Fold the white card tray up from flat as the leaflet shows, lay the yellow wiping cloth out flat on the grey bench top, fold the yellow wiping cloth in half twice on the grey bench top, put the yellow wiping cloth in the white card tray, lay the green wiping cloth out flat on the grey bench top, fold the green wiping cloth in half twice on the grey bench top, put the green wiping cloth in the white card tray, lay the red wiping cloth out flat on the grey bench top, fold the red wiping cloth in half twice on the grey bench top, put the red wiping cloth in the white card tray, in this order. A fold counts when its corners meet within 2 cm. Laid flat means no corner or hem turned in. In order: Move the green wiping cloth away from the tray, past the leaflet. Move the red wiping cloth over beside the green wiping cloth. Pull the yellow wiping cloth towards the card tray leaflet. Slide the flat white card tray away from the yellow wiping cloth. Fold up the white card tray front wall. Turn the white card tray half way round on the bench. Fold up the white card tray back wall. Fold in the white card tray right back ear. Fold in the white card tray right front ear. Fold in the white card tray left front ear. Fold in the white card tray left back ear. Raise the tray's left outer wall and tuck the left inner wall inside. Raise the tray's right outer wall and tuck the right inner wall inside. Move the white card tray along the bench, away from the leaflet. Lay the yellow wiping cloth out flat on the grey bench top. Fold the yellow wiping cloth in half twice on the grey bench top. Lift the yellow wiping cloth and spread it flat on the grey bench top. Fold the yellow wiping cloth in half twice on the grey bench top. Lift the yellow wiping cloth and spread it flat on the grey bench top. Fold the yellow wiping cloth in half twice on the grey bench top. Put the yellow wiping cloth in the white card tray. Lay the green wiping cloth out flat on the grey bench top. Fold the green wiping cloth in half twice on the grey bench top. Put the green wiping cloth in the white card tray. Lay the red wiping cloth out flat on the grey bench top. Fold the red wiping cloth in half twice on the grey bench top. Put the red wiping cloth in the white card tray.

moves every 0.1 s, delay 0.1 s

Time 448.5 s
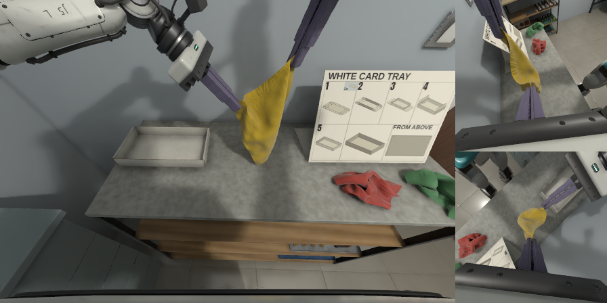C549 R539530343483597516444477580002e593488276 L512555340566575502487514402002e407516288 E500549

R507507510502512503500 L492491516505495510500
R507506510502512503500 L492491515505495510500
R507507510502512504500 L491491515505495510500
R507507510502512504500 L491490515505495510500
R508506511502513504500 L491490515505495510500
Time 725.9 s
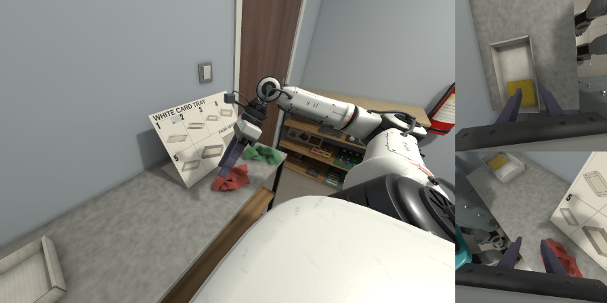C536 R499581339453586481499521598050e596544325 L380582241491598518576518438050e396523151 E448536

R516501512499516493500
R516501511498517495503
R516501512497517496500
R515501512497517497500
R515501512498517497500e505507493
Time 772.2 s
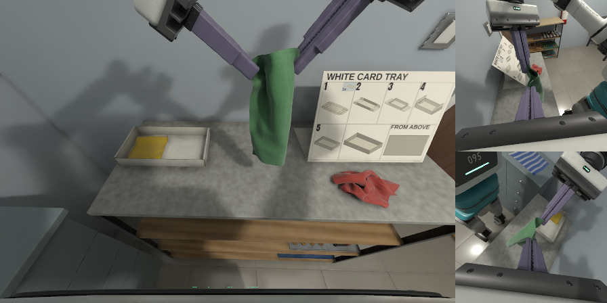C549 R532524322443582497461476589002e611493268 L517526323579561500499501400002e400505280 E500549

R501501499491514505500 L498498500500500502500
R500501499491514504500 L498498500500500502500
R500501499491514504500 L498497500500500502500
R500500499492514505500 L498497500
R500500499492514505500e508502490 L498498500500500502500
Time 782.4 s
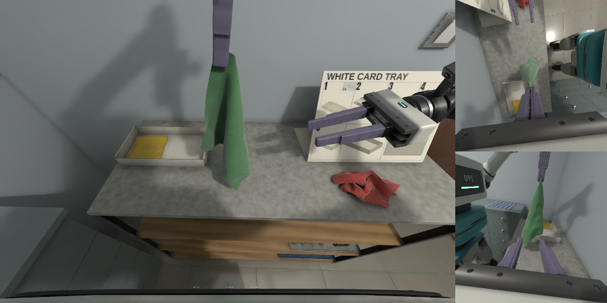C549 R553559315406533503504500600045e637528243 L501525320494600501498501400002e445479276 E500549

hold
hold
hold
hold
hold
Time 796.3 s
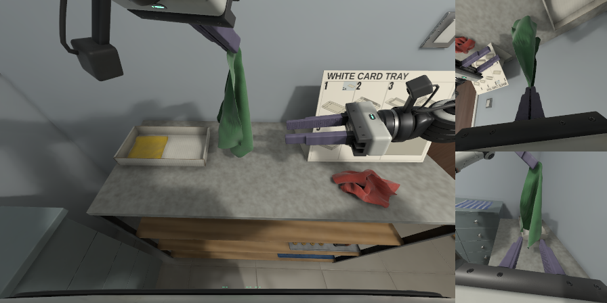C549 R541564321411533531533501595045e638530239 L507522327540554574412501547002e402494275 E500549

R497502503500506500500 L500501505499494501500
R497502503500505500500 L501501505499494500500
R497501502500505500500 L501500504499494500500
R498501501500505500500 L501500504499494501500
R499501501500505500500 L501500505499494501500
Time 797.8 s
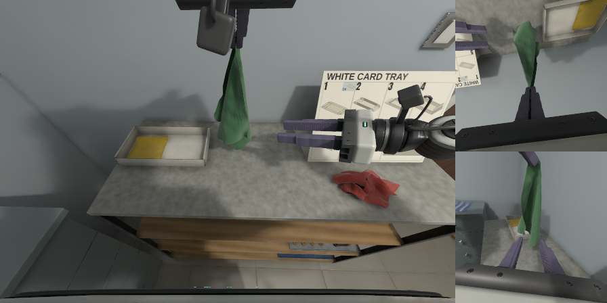C549 R539565323418533547550501586045e639531236 L509523336503562578400501503002e429482278 E500549

L501500505498488500500
L502499504498488500500
L502499504498488500500
L501500504498489501500
L501500503
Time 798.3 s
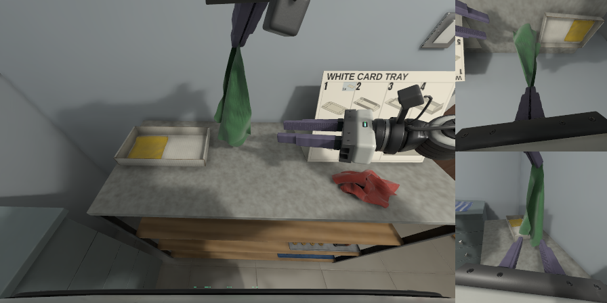C549 R539565323418533547550501587045e639531236 L510523339485565574402501480002e442481278 E500549

L501500501500498500500
hold
hold
hold
hold
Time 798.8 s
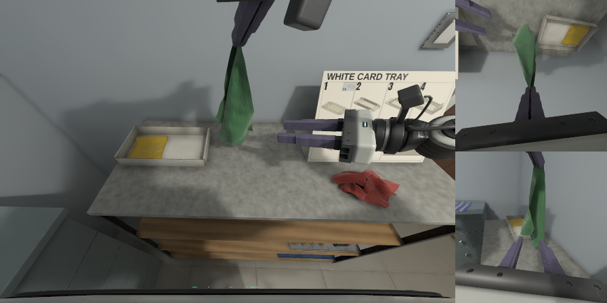C549 R539565323418533547550501587045e639531236 L510523340481566573403500474002e446481278 E500549

hold
hold
hold
hold
hold
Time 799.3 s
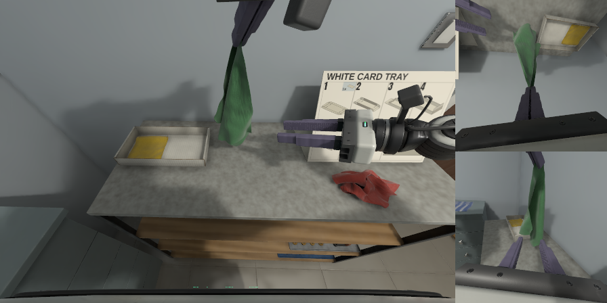C549 R539565323418533547550501587045e639531236 L510523340481566573403500474002e446481278 E500549

hold
hold
hold
hold
hold
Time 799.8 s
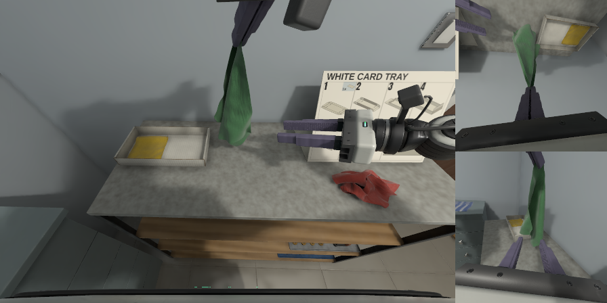C549 R539565323418533547550501587045e639531236 L510523340481566573403500474002e446481278 E500549

hold
hold
hold
R493503505500496500500
R487506510500493500495
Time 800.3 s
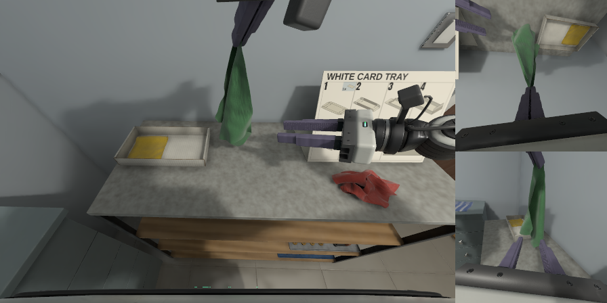C549 R539565324418533547550501587045e639531236 L510523340481566573403500474002e446481278 E500549

R484507512500491500500
R485505511500491500500
R485505509500492500505
R485505508500492500490
R486504507500492500496
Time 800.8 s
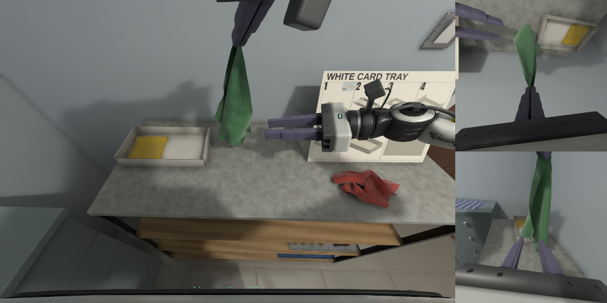C549 R530568330411533532535501594040e634529251 L510523340481566573403500474002e446481278 E500549

R487504505500492500500
R487505504
R487505504500499500506
R488504504
R489503504
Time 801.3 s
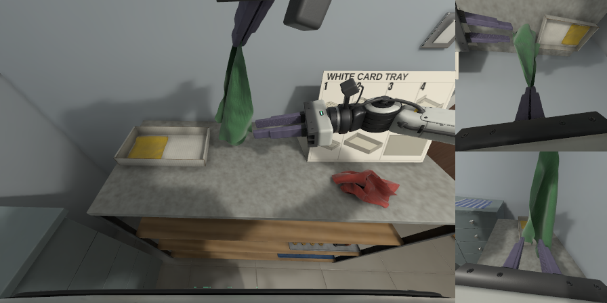C549 R523571333409533524526501597036e629530261 L510523340481566573403500474002e446481278 E500549

R489504504
R489505503
R489505502
R490505501
R494503500
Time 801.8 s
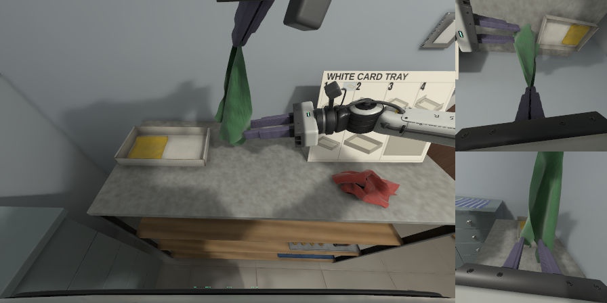C549 R517573334409533524526501597036e626531266 L510523340481566573403500474002e446481278 E500549

hold
hold
R500500500
hold
hold
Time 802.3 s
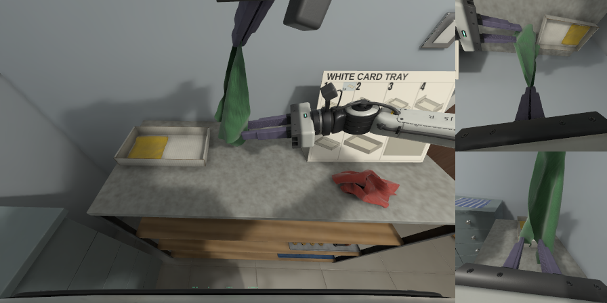C549 R516573334409533524526501597036e626531267 L510523340481566573403500474002e446481278 E500549

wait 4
R500500500500500500490
R500500501
R499500501
hold
hold
hold
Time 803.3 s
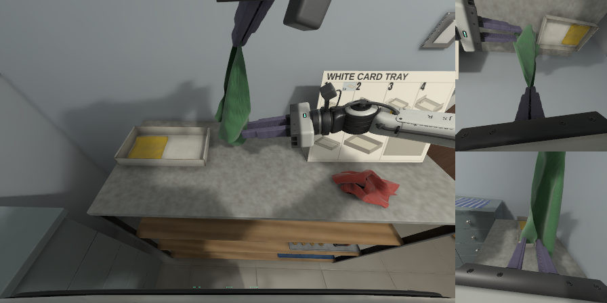C549 R516573334409533524526501597026e625531267 L510523340481566573403500474002e446481278 E500549

R500500500500500500490
hold
R499500500500500500492
R498501501500500500492
R498501501500500500495
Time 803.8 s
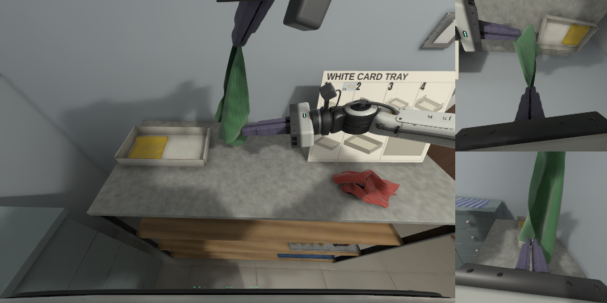C549 R516574335409533524526501597006e625531267 L510523340481566573403500474002e446481278 E500549

hold
hold
hold
hold
hold
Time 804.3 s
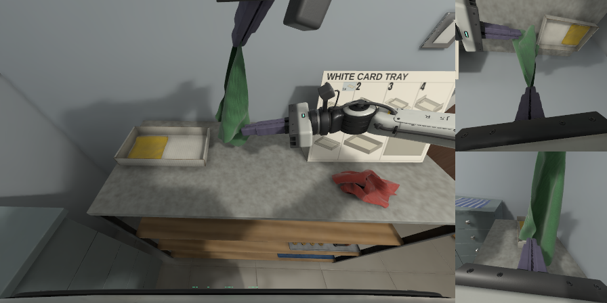C549 R515574335409533524526501597002e625531268 L510523340481566573403500474002e446481278 E500549

hold
hold
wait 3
R501499499 L499500500499499499500
R506497498500499496500e500486498 L496501498497496495500
R512494496499498492500 L493503496495493492500e494501500
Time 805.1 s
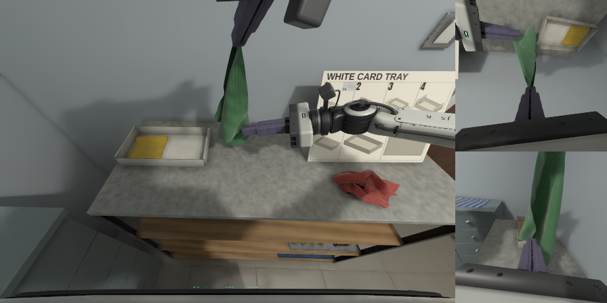C549 R516573334409533524526501597002e625531268 L510523340481567572404501473002e446481278 E500549

R514493495498497491500 L492504495494492490500
R515493495497498491500 L492503494494491489500
R515494495497498491500 L493505494493491490500
R514493495498498490500 L493505495493491490500
R513492495498498490500 L493505494493491490500
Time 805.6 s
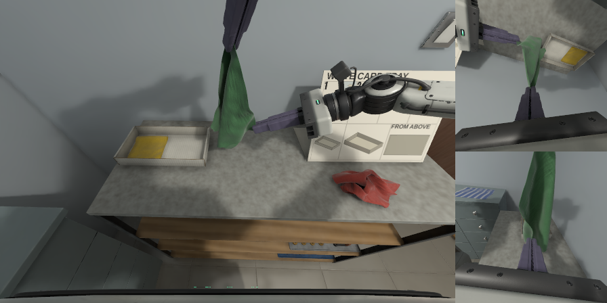C549 R523569332415549519522500597002e625519265 L506524337484578560411515458002e441482279 E500549

R512491494498497491500 L493505494494491489500
R512491494498497491500e499487496 L495505493494491489500
R512491495498498491500 L496506493493491490500
R512491495498498491500e498490497 L495506493493491490500
R512492494498498491500e498493498 L495506493494491490500
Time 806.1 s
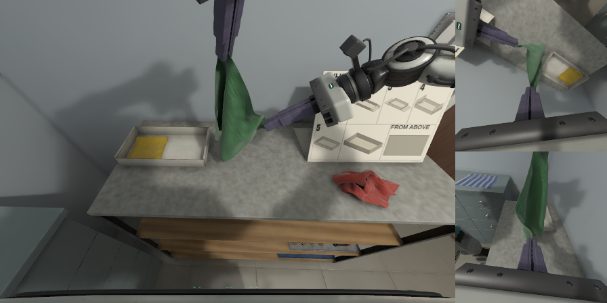C549 R530564329424563514519500598002e624510262 L503527334491587548424525441002e436484281 E500549

R511490494498498491500e498494499 L496505493494491489500
R510489494498498491500 L497505493493491490500
R510490494499498490500 L497505493493490492500
R509489495500498490500 L497505493493490493500
R509489494500498491500 L497506492494490494500
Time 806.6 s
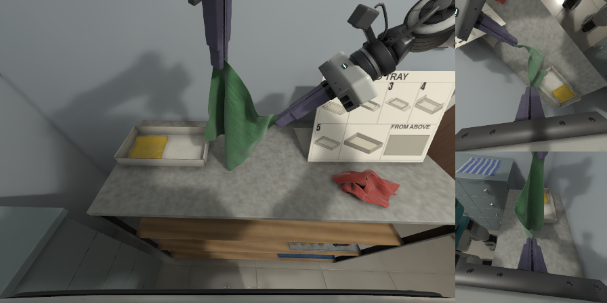C549 R536558326436576510515499599002e623505261 L501529330500593537441529425002e430487282 E500549

R509489494500498491500 L496507492494490495500
R509489494500498491500 L497507492493490495500
R509489494500498491500 L497507493493490494500
R508488494500498490500 L497507492493490494500
R508487494500498490500 L497508492493490494500
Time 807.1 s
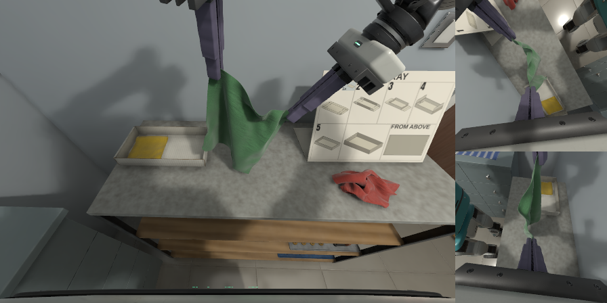C549 R540552323449586509511497599002e620498260 L499532327505597526459525412002e427490283 E500549

R508488493500498491500 L497509492493490494500
R508488493500498491500 L498509492493490494500
R507487493500498491500 L499508491494490495500
R506487493500498490500 L498508491494490495500
R506487493500498490500 L498509492493490494500
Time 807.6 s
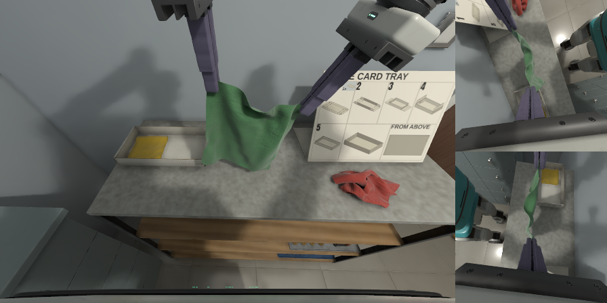C549 R544544319465593507507495600002e616491259 L498537323511598515479517404002e422493284 E500549

R506486493500498491500 L499509491493490494500
R506486493501498491500e492493501 L500509491493490494500
R506487494501498491500 L501509492494491495500
R504492496500499494500 L500506495496495497500
hold
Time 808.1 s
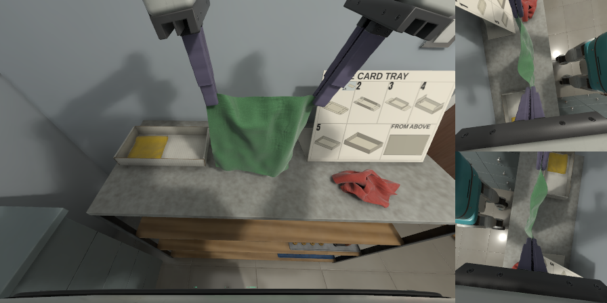C549 R547537316481598508503493600002e611485259 L497541319519598506498507400002e417497285 E500549

R500500500
hold
hold
hold
hold
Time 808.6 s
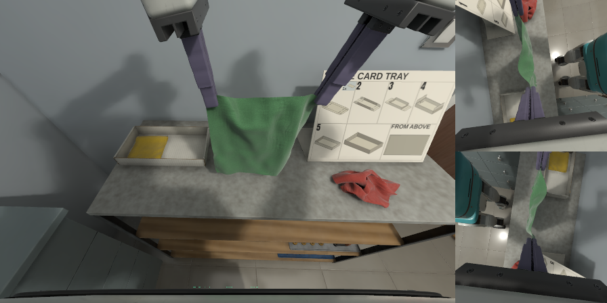C549 R547537316482598507503493600002e610484259 L497542319520598505498506400002e416498285 E500549

hold
hold
hold
hold
hold
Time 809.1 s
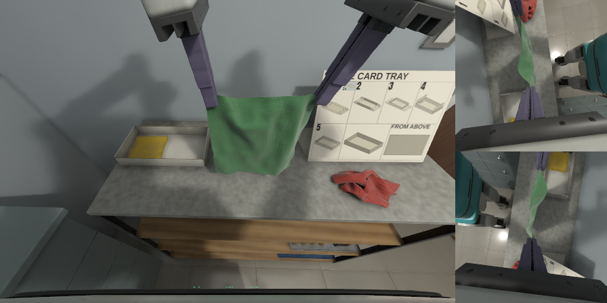C549 R547537316481598507503493600002e610484259 L497542319520598505498506400002e416498285 E500549

hold
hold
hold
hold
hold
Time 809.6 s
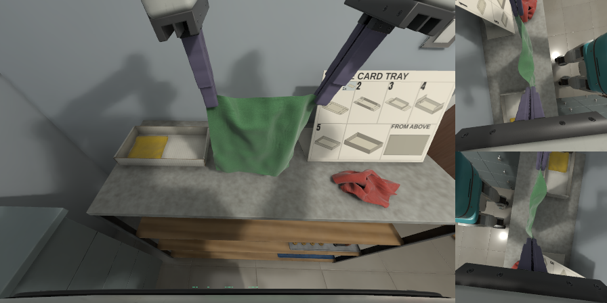C549 R547537316481598507503493600002e610484259 L497542319520598505498506400002e416498285 E500549

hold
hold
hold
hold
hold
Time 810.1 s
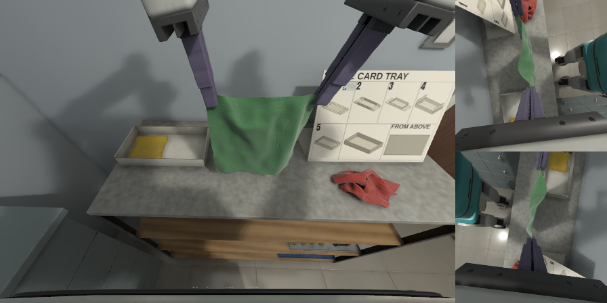C549 R547537316481598507503493600002e610484259 L497542319520598505498506400002e416498285 E500549

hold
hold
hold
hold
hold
R503500486496500500500 L498500487496499500500
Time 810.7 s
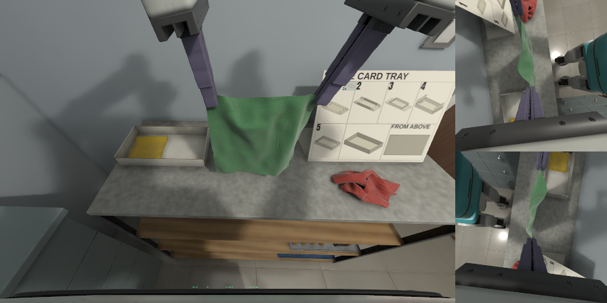C549 R547537316481598507503493600002e610484259 L497542319520598505498506400002e416498285 E500549

R505500472491500500500 L496499473491499500500
R505500468489500501500 L496499468489500500500e494499497
R504501470489500501500 L497501468489501500500
R503503470491500500500 L499502469491500500500
R501503470493500500500e506501492 L500503469492500500500
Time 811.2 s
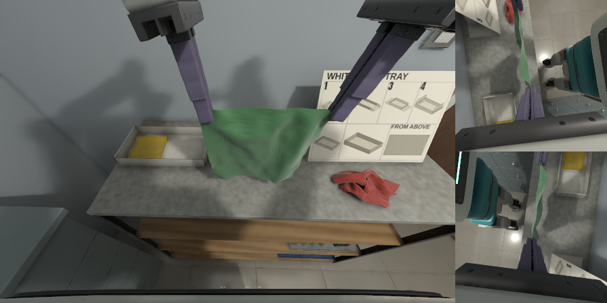C549 R549537302481598492503509600002e613486256 L496542304520598490498491400002e414498284 E500549

R500504468493500500500 L500505468493500500500
R499505468493499500500 L500507468493500500500
R499507471493499500500 L500509471493500501500
R499509475493500500500 L499510475493500500500
R500511481493500500500e504503498 L499512481493500500500
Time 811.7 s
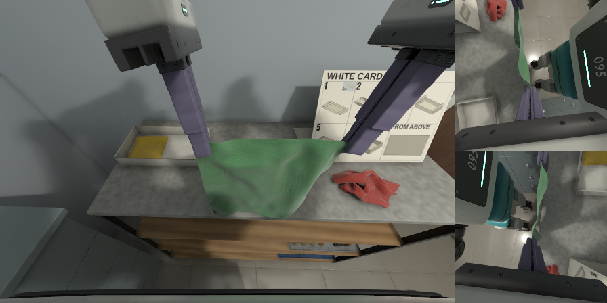C549 R549540286481596480502520598002e617488252 L496546288519596479499478402002e411499284 E500549

R500513488494500500500 L499514487494500500500
R500518494496500500500 L500518493496500500500
R500523498 L501522498
R500525500 L500525500
R500525502 L500525501e497508502
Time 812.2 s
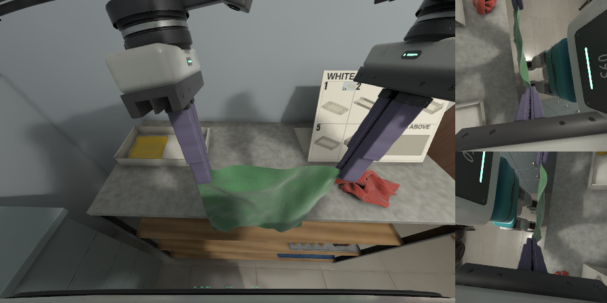C549 R549550282481594473503528596002e619491253 L496556282520594472499471404002e409505285 E500549

R500521506e504513508 L500521504
R500516510 L500516509501500500500
R501512517501500500500 L500512516
R501511523 L500510521501500500500
R501511525 L500511524
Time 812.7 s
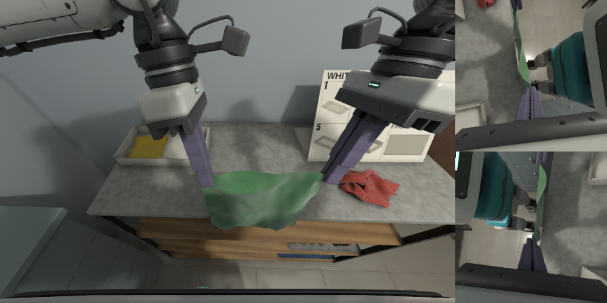C549 R549560287481595474503527596002e620496258 L496566288520594472499472404002e408509287 E500549

R501513525501500500500 L500511525501500500500
R500514525502500500500 L500512525502500500500
R500515525 L501514524
R500516525502500500500e491502513 L501515525
R500517526 L501517526501500501500
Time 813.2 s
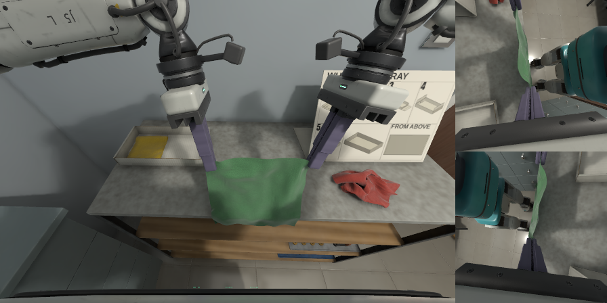C549 R549567301481595475502526597002e616498266 L496572301520594474499474404002e411514289 E500549

R500517527 L500517527502500501500
R500518527502500499500 L500518527
R500518526 L500518527
R500518525 L501519526501500500500e511506505
R501519525 L501518526502500501500
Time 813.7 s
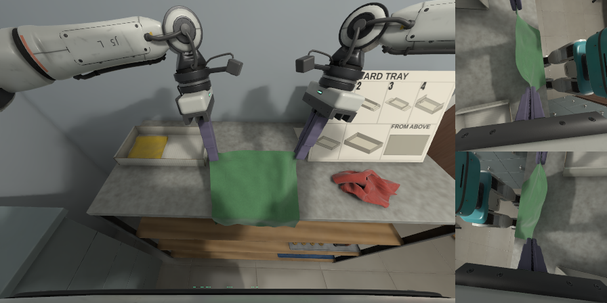C549 R549577315482596477502524597002e610501274 L496582315519595475499475403002e416519293 E500549

R501519525502500499500e488506514 L502516525
R500518525 L501516524502500500500
R499518525502500499500 L500517523503501501500
R501518524502500499500 L500518523
R501517523503500499500 L501518523502500501500
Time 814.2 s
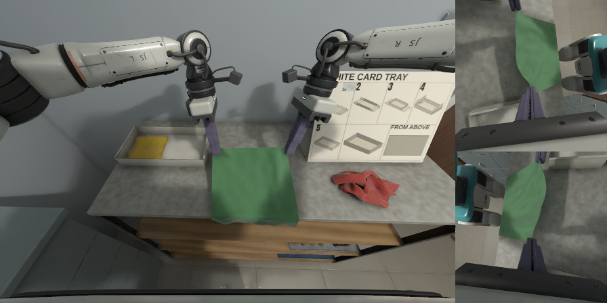C549 R549588329483596478503522597002e602507283 L496592329517596478498478403002e423523296 E500549

R501517522503500499500 L501518522503500501500
R500518522503500498500 L500517522503500501500
R500518524 L499517522502500501500
R500518524502499499500 L499519523502500501500
R500518523502499499500 L500518524502500501500
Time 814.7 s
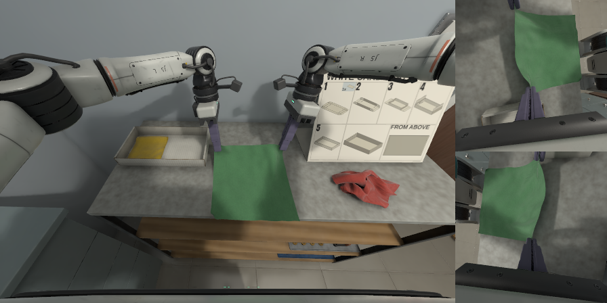C549 R549597341486597482503519598002e595514290 L496602341515597480498480402002e431528298 E500549

R501518523502500499500 L501518523502500501500
R501519523502500499500 L501518523502500501500
R500519522502500499500 L501518522502500501500
R500512514 L501511515
hold
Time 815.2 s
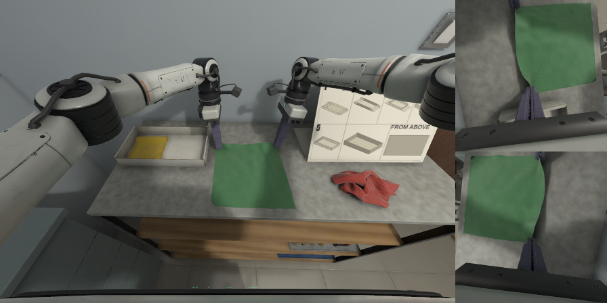C549 R549606352487598484502517599002e584524296 L496611352514597482499482402002e445535299 E500549

L500500500
hold
hold
R502500501 L499500501
R503500502500500499515 L498499501500500500514
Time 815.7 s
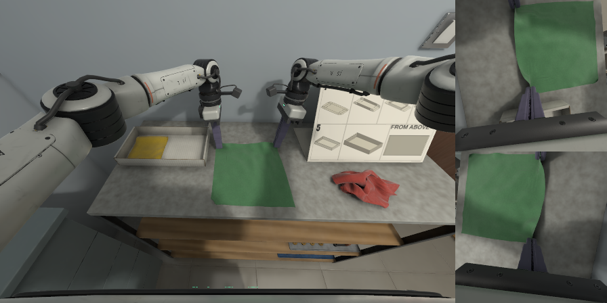C549 R549607353487598485502516599002e583525296 L496612354513598483499483401002e446536299 E500549

R502500503501500499513 L499499501500500500513
R501501503501500500528 L500500502501500500528
R501500503 L500500503
R500500503500500500530 L500499504501500501531
R499499503501500500500
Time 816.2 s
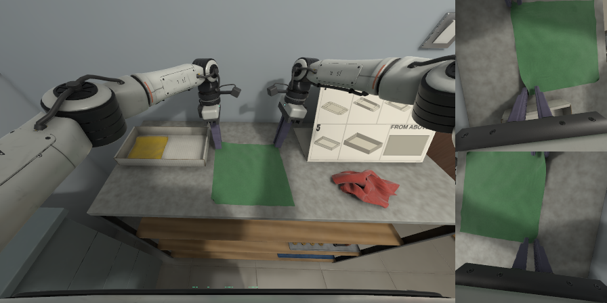C549 R550607355488598485503515599024e583525296 L496611355513598484499484401031e446536299 E500549

R500499502501500500513 L500499502501500500506
R500497501502500500500 L499497501502500500500
R500495500503500500503 L499494500503500500504
R500490497504500500500e510484495 L500491498504500500500
R500487495504500500503 L500487496504500500503
